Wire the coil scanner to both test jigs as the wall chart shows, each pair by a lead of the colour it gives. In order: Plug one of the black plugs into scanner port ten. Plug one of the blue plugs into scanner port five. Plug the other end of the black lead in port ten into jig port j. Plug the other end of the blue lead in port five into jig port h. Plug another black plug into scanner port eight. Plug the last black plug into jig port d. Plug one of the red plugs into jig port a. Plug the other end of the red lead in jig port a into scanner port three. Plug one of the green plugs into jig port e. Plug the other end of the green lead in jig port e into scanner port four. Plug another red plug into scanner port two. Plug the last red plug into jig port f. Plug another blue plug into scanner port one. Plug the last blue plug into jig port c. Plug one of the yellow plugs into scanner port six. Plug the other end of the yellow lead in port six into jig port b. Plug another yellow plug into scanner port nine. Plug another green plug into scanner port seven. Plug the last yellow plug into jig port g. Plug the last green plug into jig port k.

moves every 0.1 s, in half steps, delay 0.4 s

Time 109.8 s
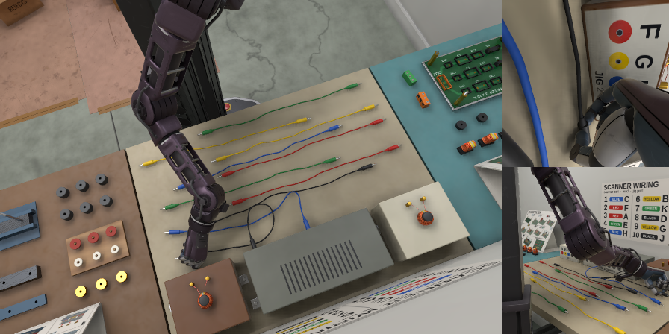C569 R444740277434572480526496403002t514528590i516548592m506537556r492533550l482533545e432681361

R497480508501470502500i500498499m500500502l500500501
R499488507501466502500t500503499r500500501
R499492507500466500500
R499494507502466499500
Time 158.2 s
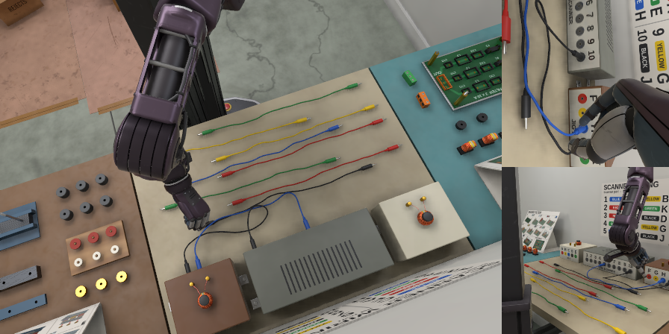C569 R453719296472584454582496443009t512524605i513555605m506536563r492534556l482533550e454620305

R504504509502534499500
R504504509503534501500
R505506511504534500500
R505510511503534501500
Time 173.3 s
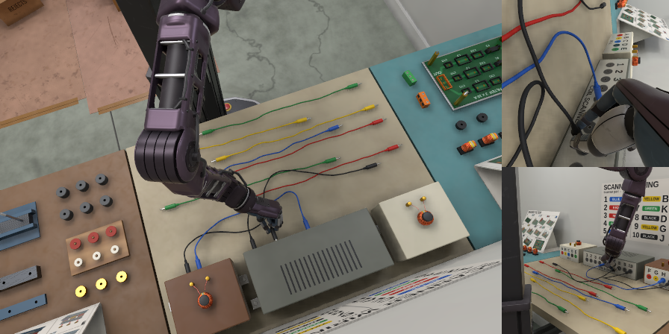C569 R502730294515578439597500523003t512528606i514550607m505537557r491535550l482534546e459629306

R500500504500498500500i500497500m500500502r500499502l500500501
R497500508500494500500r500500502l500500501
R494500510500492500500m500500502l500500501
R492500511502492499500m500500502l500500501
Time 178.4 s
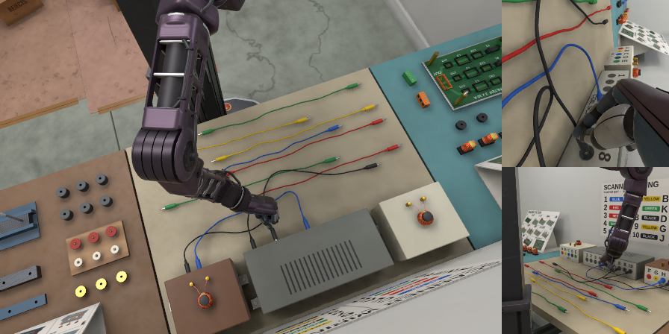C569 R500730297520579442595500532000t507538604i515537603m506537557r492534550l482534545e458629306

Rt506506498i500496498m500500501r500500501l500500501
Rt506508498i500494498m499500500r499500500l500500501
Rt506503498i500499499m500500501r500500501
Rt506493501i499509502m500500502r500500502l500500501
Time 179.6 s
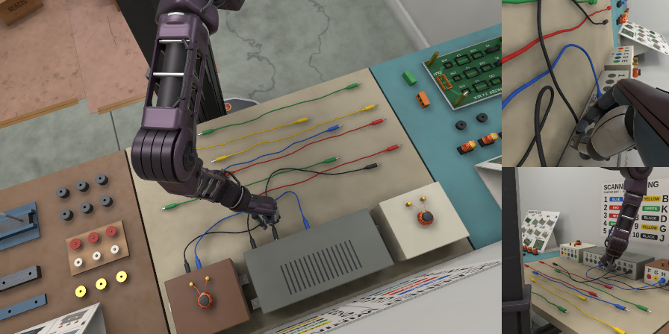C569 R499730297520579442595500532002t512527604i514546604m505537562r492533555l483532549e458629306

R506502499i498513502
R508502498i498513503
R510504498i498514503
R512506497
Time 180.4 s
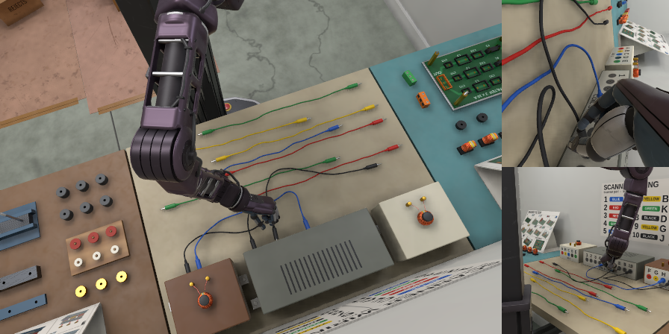C569 R499730297520579442595500532005t513526605i514549604m505537563r492534555l482532550e458629306

R511506495500502500500i497520503
Ri497521503
Ri497522502
Ri497523502
R511504495i497524502
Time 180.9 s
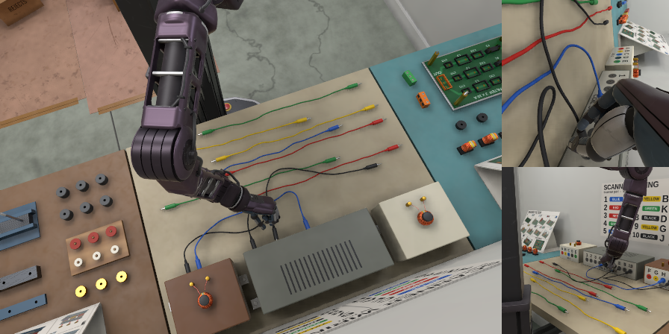C569 R499731297520579442595500532004t513526605i514548604m505537563r492534555l482532550e458629306

R509500496i496525503
R510496498i496525502
R511494499i496525502
R513494498
R513492498499500498500i496524501
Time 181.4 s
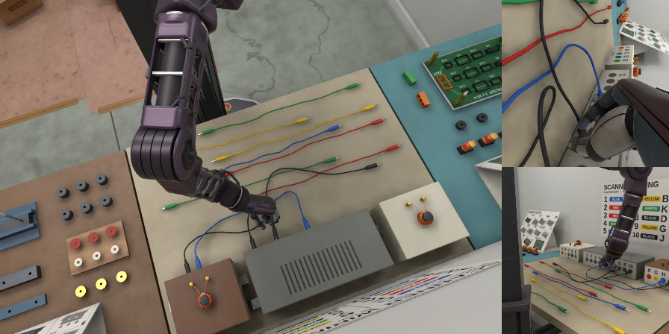C569 R499731297519579442595500531005t513526605i513550604m505537563r492534555l482532550e458629306

hold
R513496500
Ri502488500
Ri503480499
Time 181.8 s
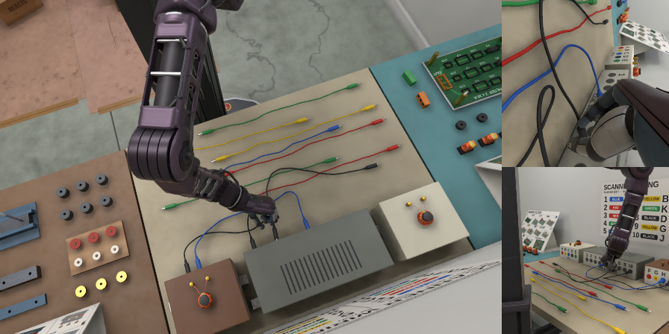C569 R498730297519579442595500531007t513526605i513553605m505537563r492534555l482532550e457628306

Ri503481499
Ri501490499
Ri500496499
R500502500
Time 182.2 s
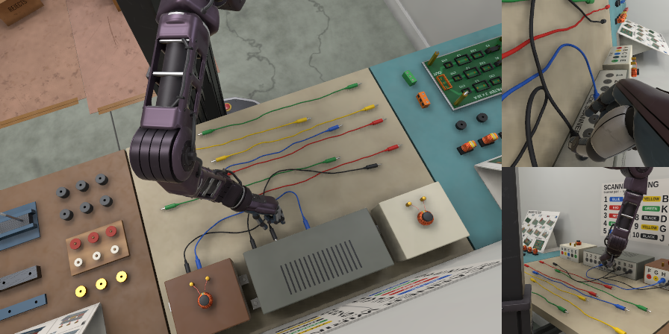C569 R500729297520579442595500531014t513526605i511568607m505537563r492534555l482532550e457628306

R500504500
R500506500
R501506502
R501506502
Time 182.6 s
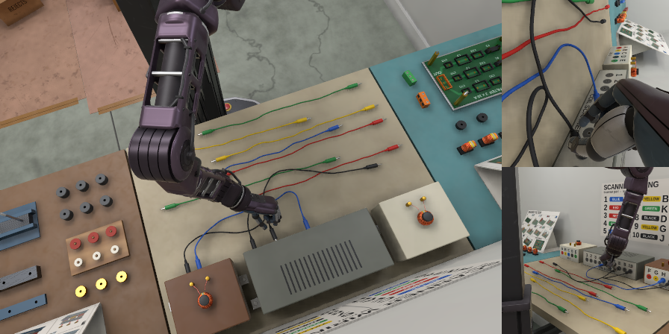C569 R500729297520579442595499531007t513526605i513553605m505537563r492534555l482532550e457628306

R503508501
hold
hold
hold
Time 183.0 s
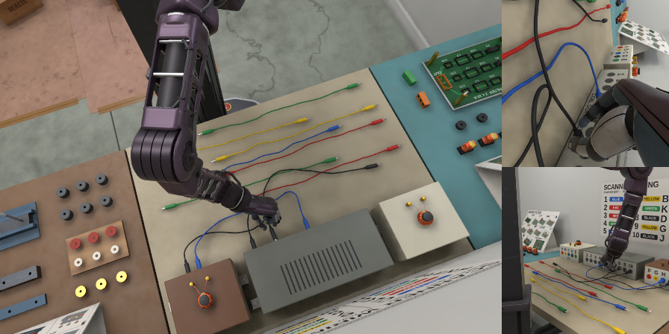C569 R500730297520579442595499531007t513526605i513553605m505537563r492534555l482532550e458629306

Rt499505500i500496501
hold
Rt500505500i501495500
Rt500506500i501492500
Rt500505500i501493499
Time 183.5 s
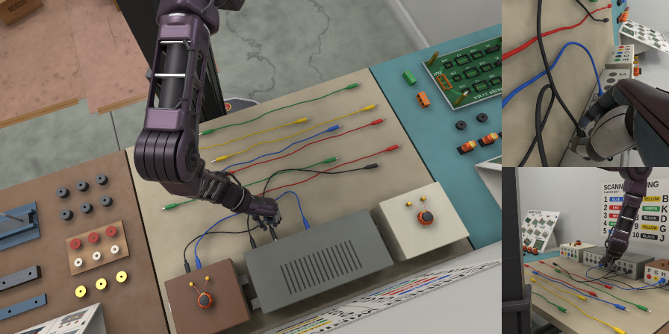C569 R500731296520579442595499531007t513526605i513553605m505537563r492534555l482532550e459630306

Rt500503500i500497500
Rt501508498i501492498m500500499
Rt501513496i502487496m500500497r500500498l500500498
Rt501514495i502485495
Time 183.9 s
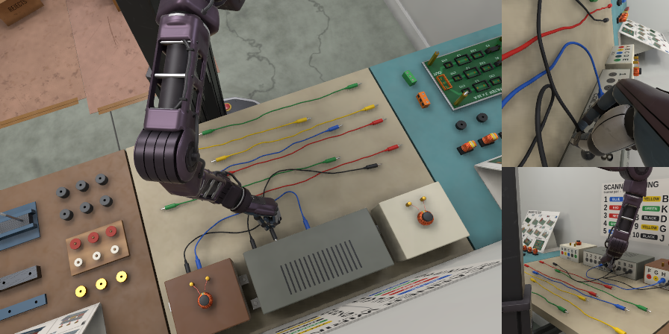C569 R500731296520579442595499531000t512531605i513548606m505537563r492534555l482532550e458630306

Rt501515495m500500497r500500497l501500498
Rm500500497l501500498
Rr500500498
Ri502486495m500500497r500500498l500500498
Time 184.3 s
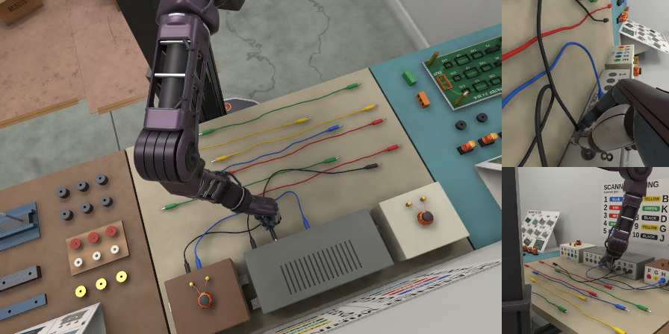C569 R500731297520579442595499531000t513532605i513546606m505537561r492534554l482532549e458630306

hold
Rm500500497r500500498l500500498
hold
R502500499m500500498r500500498l500501498
R503498496
R506498495m500501498r500501498
R509496491
R508496489500500500500
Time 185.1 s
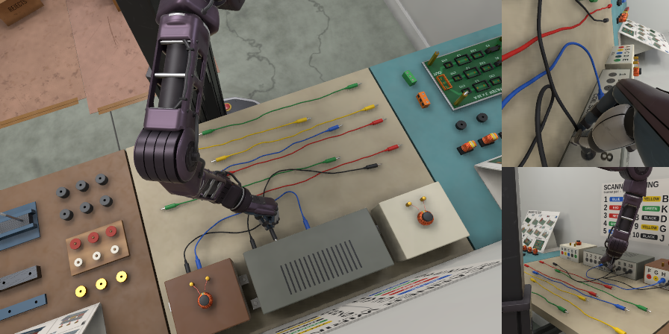C569 R500731297520579442595499531000t512532605i513545606m505537555r492534550l483533545e458630306

R508498489
R507498488
R507500488
R507500486
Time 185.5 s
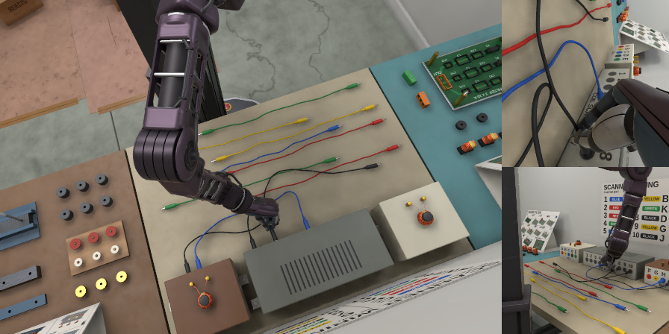C569 R500731296519579442595500531000t513532605i513545606m505538553r492535548l482534543e458629306

R508500483
R509500482
R508500481
R507500486
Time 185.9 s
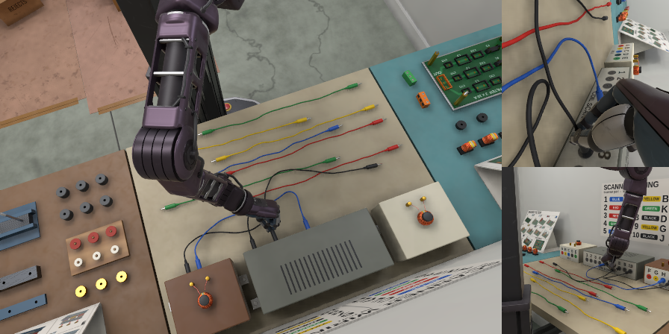C569 R501731295519580443595500532000t514532606i513545606m505538553r492535548l482534543e458629306

hold
hold
hold
hold
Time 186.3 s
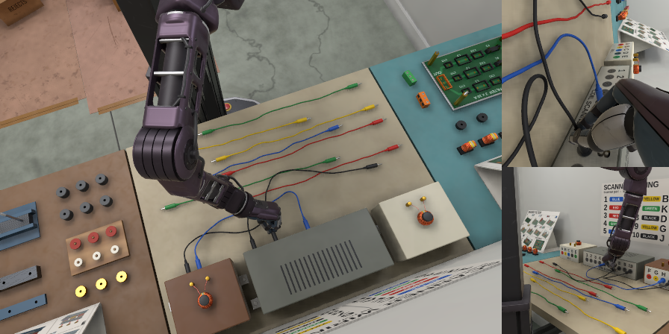C569 R501731294519580443595500532000t515532606i514545606m505538553r492535548l482534543e459629306

R504500494
R502500495
R503500496
R502500499
R501500502
hold
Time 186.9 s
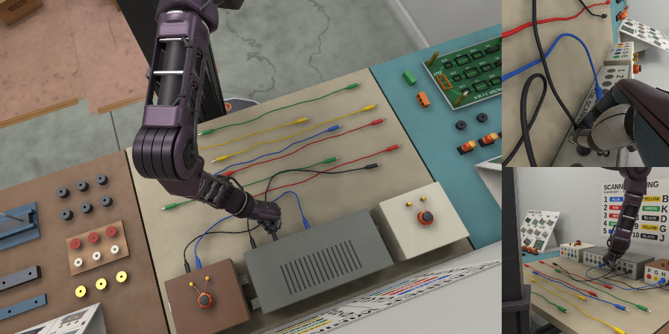C569 R501730294519580443595500532000t515532606i514545606m505538553r492535548l482534543e458629306

hold
hold
hold
R501500502
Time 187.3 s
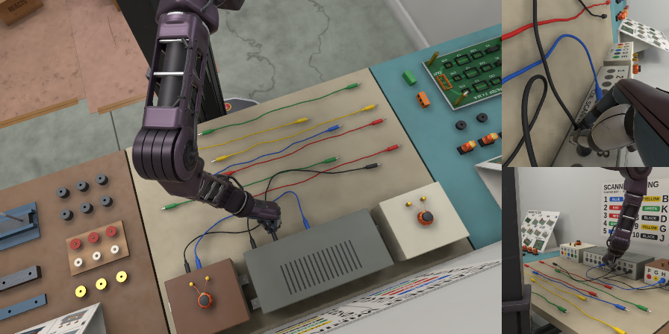C569 R501730294520579442595499531000t515532606i514545606m505538553r492535548l482534543e458629306

R500500504
R501500506
R499500507
R499500507
R499500507
hold
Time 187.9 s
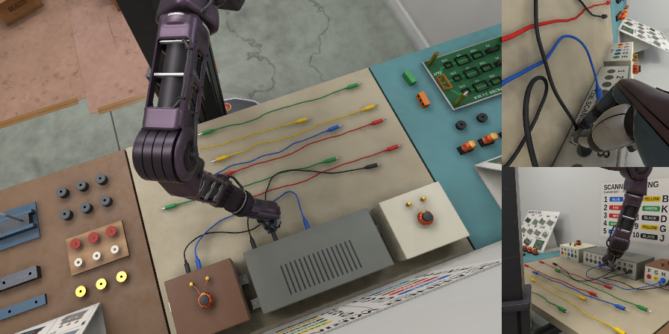C569 R501731294520579442595499531000t514532606i514545606m505538553r492535548l482534543e458629306

hold
hold
Rt501513495i502488495m500499501r499501500l500501500
Rt500505498i501496498m500499504r500500503l500500502
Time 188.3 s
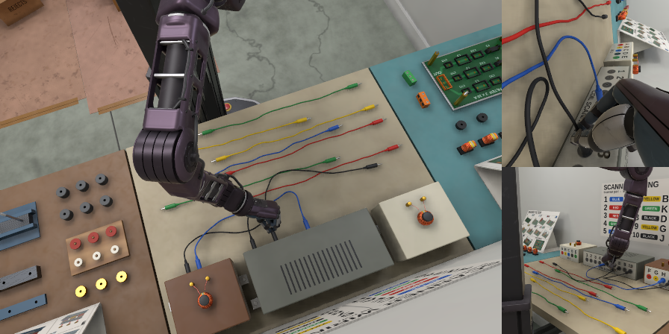C569 R501731294520579442595499531000t513532605i514545606m505538553r492535548l482534543e458629306

Rt500496499i500505499m500498507r499501504l500499505
Rt500493499i499507499m500499505r500499506
Rt500493499i499508499m500500506r500500503
Ri499505500
R501498502t500498500m500500502r500500502l500500502
